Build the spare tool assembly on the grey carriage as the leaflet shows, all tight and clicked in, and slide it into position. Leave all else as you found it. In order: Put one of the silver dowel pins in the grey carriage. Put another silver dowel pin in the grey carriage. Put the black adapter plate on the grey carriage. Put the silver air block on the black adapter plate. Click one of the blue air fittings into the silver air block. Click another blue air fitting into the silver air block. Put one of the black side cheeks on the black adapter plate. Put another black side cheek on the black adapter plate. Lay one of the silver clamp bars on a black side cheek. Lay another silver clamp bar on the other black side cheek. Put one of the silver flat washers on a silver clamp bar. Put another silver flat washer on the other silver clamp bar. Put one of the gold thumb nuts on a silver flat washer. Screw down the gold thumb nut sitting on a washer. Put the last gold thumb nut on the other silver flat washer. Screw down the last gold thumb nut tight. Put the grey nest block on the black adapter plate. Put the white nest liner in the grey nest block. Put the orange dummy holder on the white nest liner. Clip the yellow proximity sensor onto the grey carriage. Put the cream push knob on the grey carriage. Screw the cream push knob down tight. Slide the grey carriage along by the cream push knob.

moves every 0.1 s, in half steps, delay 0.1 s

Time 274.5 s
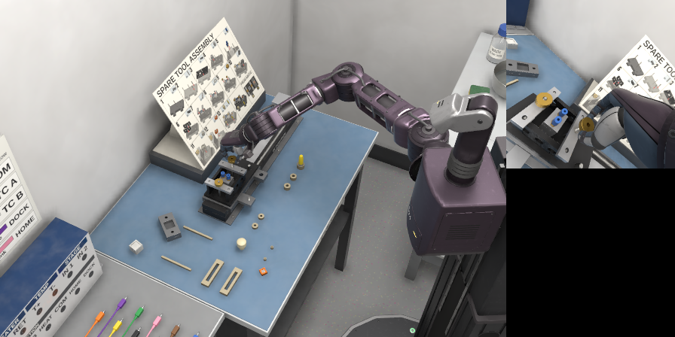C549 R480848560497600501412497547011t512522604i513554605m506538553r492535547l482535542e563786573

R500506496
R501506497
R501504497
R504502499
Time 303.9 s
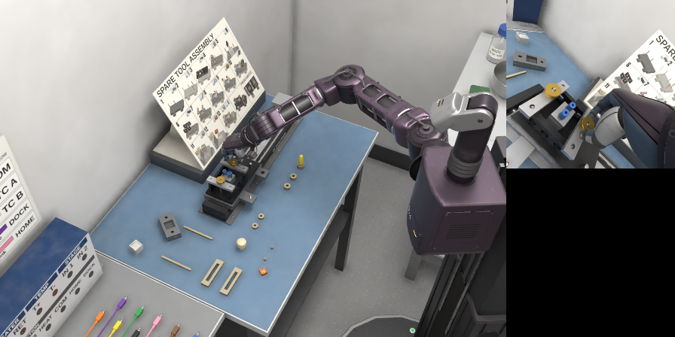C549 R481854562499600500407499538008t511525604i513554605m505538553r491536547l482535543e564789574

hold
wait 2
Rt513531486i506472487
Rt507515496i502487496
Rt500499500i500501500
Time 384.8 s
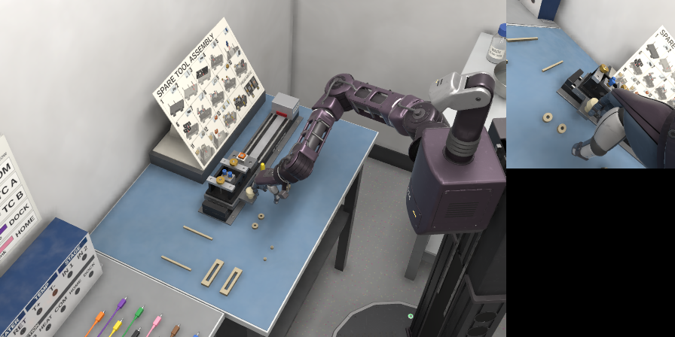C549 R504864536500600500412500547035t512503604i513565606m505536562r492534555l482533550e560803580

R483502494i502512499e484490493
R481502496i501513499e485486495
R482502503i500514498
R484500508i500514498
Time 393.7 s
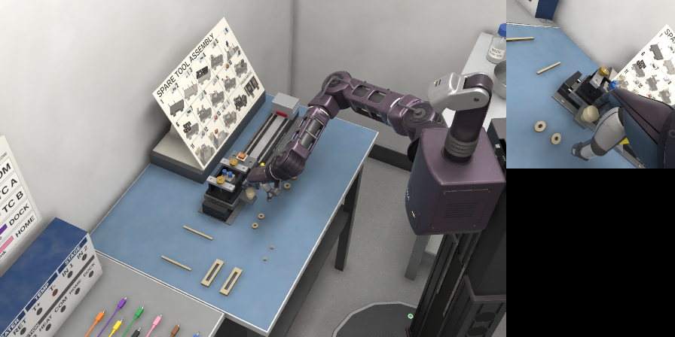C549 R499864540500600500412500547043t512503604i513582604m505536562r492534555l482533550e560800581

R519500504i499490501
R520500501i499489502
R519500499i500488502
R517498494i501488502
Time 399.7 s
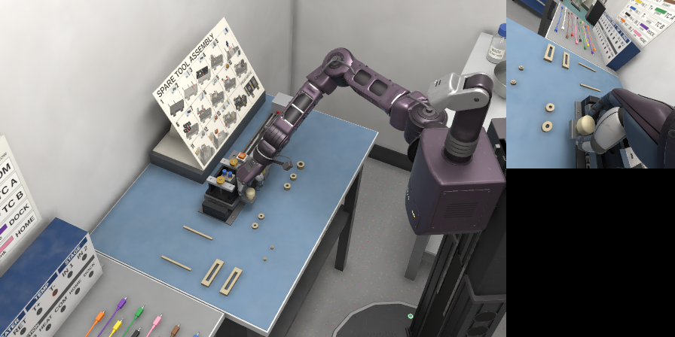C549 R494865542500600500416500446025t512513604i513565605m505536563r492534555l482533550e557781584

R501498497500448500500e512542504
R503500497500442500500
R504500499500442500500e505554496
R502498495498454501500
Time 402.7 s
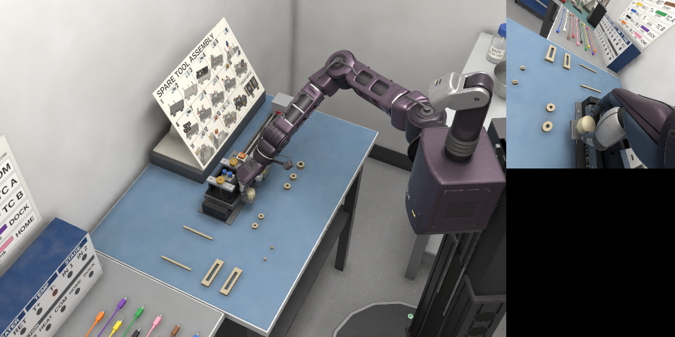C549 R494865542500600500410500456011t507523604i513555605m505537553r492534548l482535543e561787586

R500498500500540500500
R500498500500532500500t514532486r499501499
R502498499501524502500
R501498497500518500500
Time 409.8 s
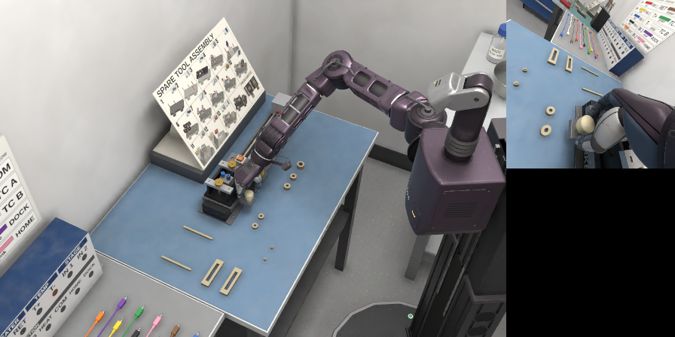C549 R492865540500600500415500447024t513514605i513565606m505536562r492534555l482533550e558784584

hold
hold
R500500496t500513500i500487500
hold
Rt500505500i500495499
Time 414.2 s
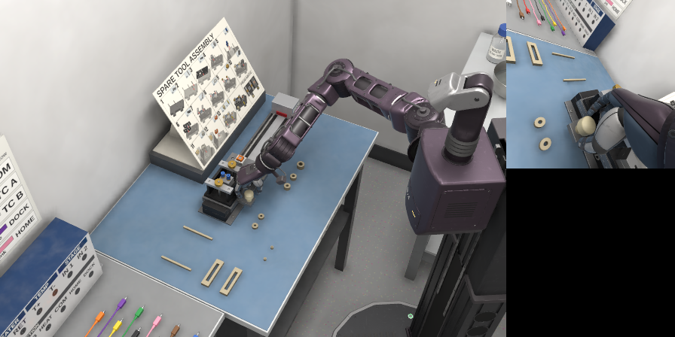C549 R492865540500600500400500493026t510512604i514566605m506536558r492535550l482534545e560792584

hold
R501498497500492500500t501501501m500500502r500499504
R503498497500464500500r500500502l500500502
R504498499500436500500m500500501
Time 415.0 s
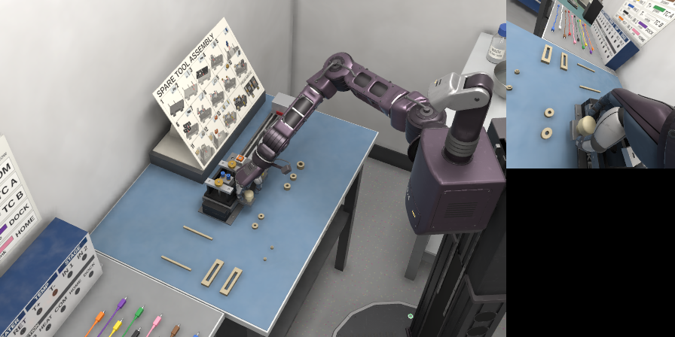C549 R492865540501600500415501448025t512513605i513565605m506536562r492534556l482533550e557784583

R500498500501450502500e504522500
R502498499500446500500
R504498499499450498500e507544497
R502498495498468501500
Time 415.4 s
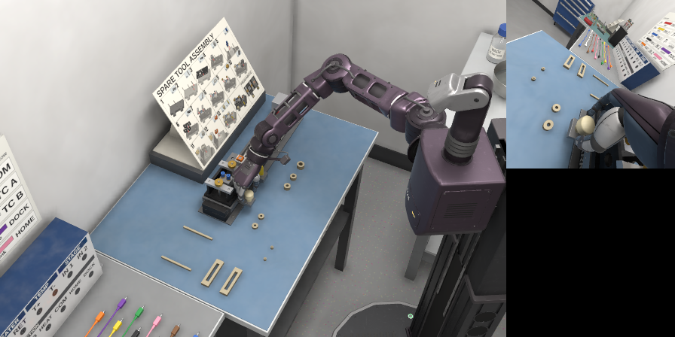C549 R492865540500600500437500422025t513513605i513565605m506536562r492534556l482533550e557790583

hold
hold
hold
Rt500503500i500498500
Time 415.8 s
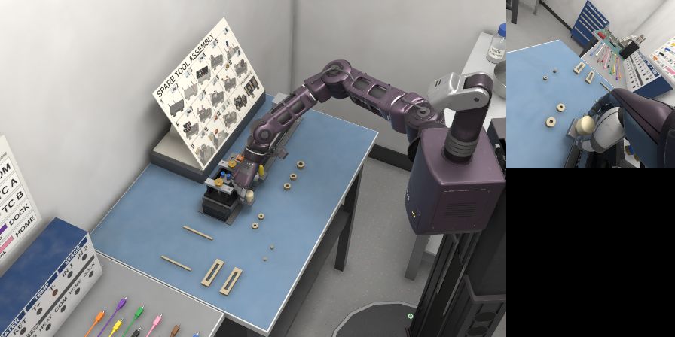C549 R492865540500600500445500417024t513514605i513565605m506536562r492534556l482533550e558791582

R502498499t500513500i500488500
hold
Rt500504499i500496499
Rt501509497i501493498m500500498r500500498l500500499
Rt501516494i502486495m500500497l500500498
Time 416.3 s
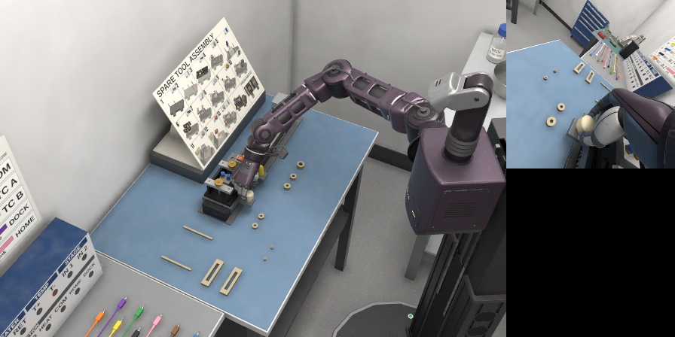C549 R492865540500600500445500417014t513520605i513558605m506536562r492534555l482533550e558791583

Rt502519494i503483495r500500497l501500498
Rt502520494i503482494m500500497l501501498
Rm500500497r500500498l501501498
R504496499i501483494r500500498l500500498
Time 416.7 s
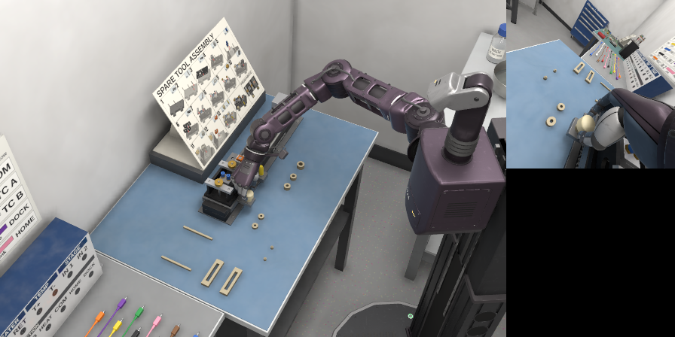C549 R492865540500600500445500417012t513522604i514556605m506536558r492534552l483534547e558791583

R507496506m500500497r500500498l500500498
R513496516
R518496530t502518494m500500497r500500498l500500498
R528498545t501515495r500500498
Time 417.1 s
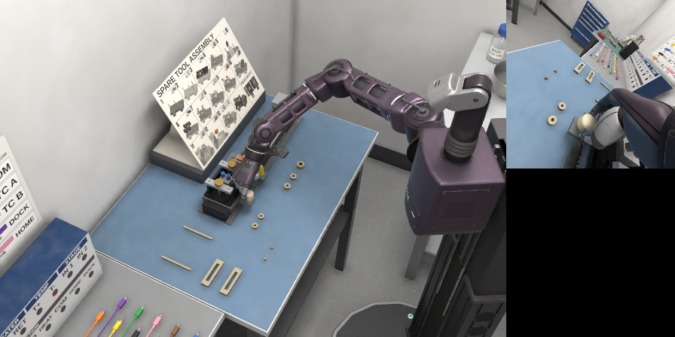C549 R493865542500600499445500416010t513526604i512560605m506537555r492534550l482534545e560791584

R534496560t502513496m500501498l500501498
R542496576
R548496586t502512496r500501499
R554498595
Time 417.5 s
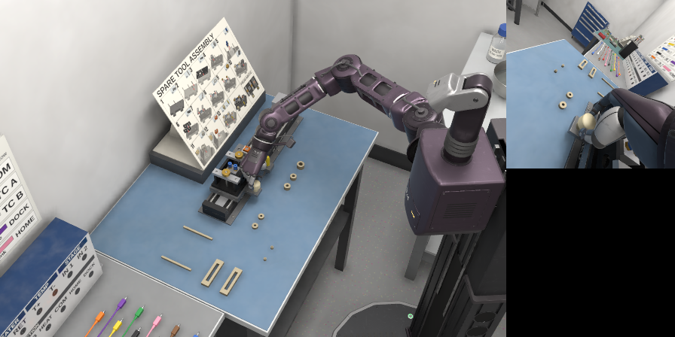C549 R500865555500600499445499416010t513526604i512560605m506537553r492534548l482535543e568791589

R555496599
R555496599
R554496597t501512496i504478494r500501499
R555496597
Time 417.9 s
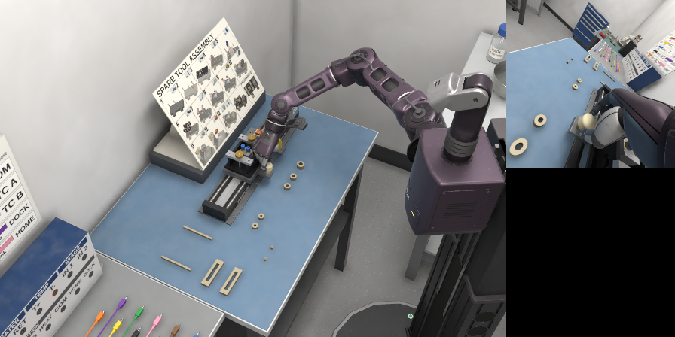C549 R510865573500600499445499416010t513526604i512560605m506538553r492535548l482535543e579789594

R555496599
R549496584r499501499
R538496565
R527496543i502478493
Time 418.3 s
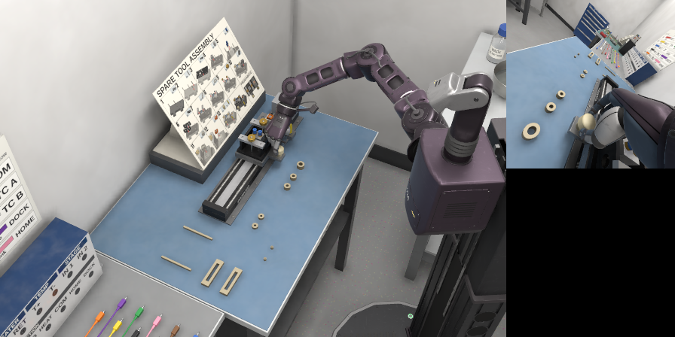C549 R518865589500600499445499417010t513526604i514560606m506538553r491536547l482535543e584787596

R520496531
R518496523
R515496522
R514496520
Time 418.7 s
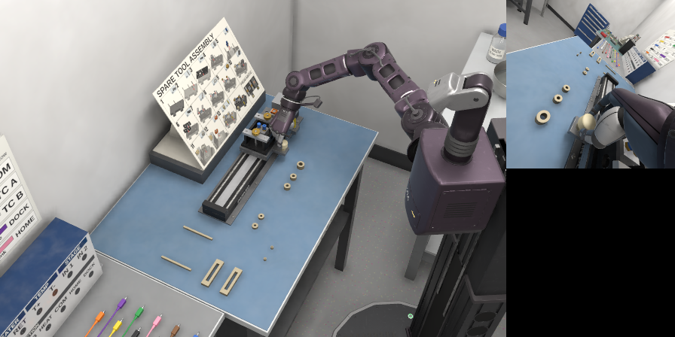C549 R521865593500600499445499416010t512526604i512560606m506538553r491536547l482535543e585787596

R514496518
R513496517
R512496515
R511496511
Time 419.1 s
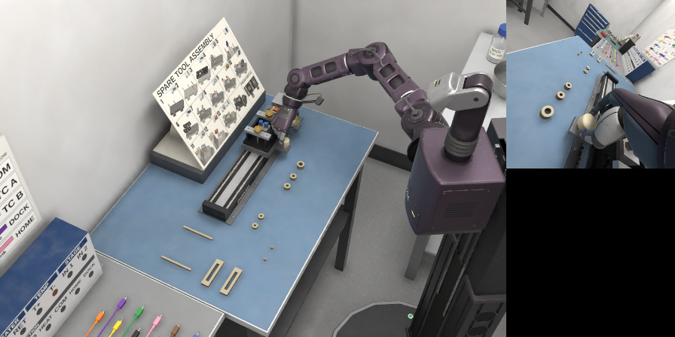C549 R522865596500600499445499416010t512526604i512560606m506538553r491536547l482535543e586787596

hold
R507496506
hold
hold
R505496502t501510497i503480494
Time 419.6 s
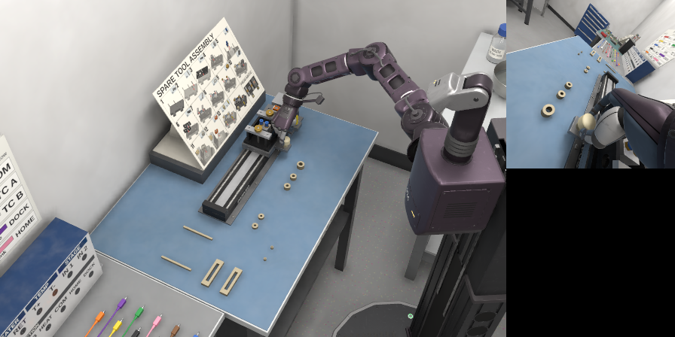C549 R522865596500600499445499416010t512526604i512560606m506538553r491536547l482535543e586787596

R504496499t500505499i501491498
R503496497t500499500i500501500
R500496496t500498500i500503500
R499498492t500496500i500505500
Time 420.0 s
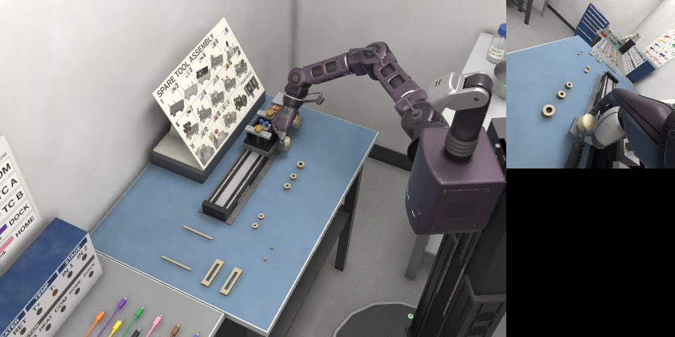C549 R522865596500600500445500417013t512524604i512562606m506538553r491536547l482535543e586787596

R496496491t501490500i501506500m500499503r500500501l500499502
R497492493t501490500i501503500m500500505r500498505l500499504
R499484496i501500500m500500506r500499504
R501470497t500497500i500498500m500500505r500499506
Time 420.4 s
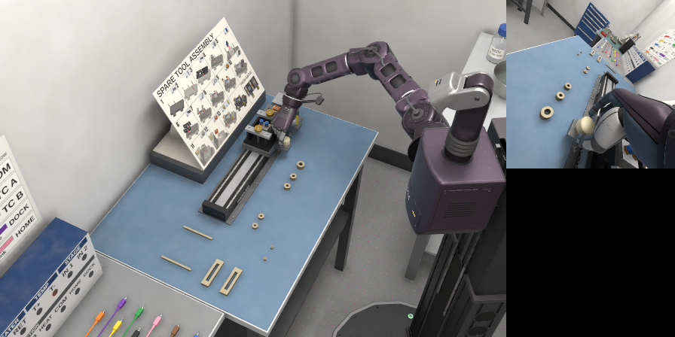C549 R522863595500600500445500417025t513514604i513566606m506537557r491534550l481534546e586787597

R501456497m500500504l501499503
R501438497m500500503r500499504
R501424497r500500502l501499502
R501420497l500500501
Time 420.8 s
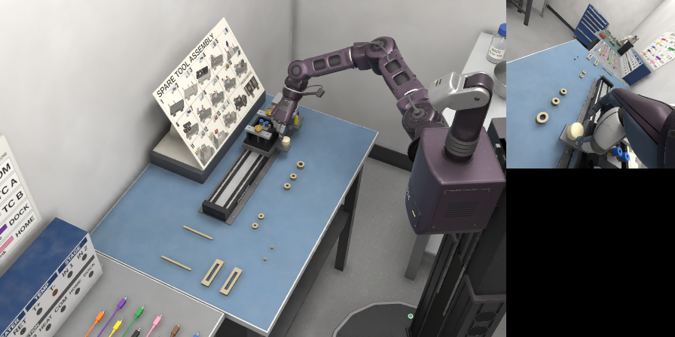C549 R522852595500600500445500417025t513513604i513565606m506537562r491534555l482532549e590782598

R501428497
R499454498
hold
hold
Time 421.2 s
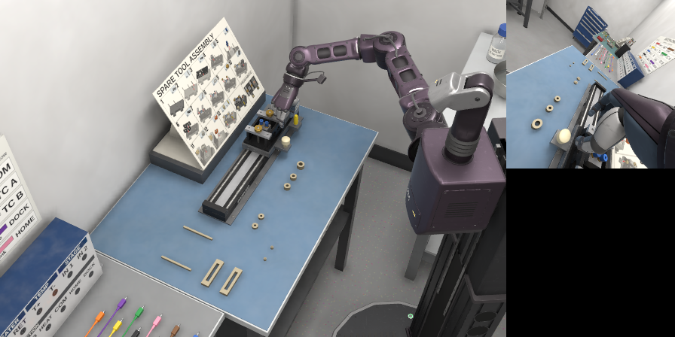C549 R522842595500600500445500417025t513513604i513565606m506537562r491534555l482533550e593780598

hold
hold
hold
hold
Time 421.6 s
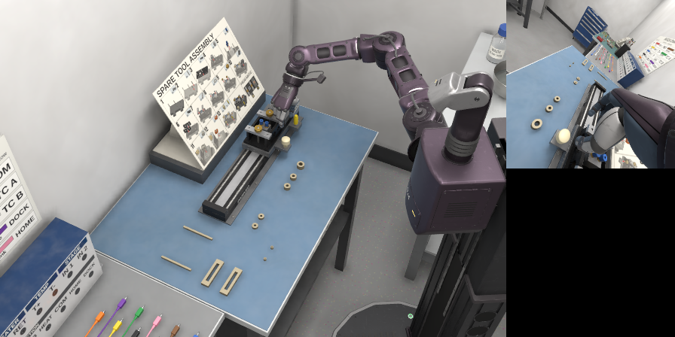C549 R522842595500600500445500417025t513513604i513565606m506537562r491534555l482533550e593780598

R501498497
hold
hold
hold
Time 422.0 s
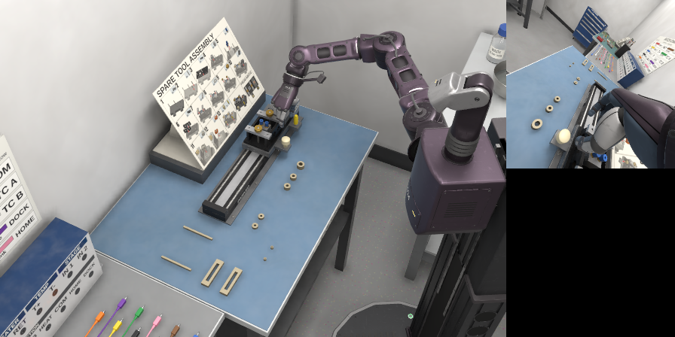C549 R522842595500600500445500417025t513513604i513565606m506537562r491534555l482533550e593780598

done
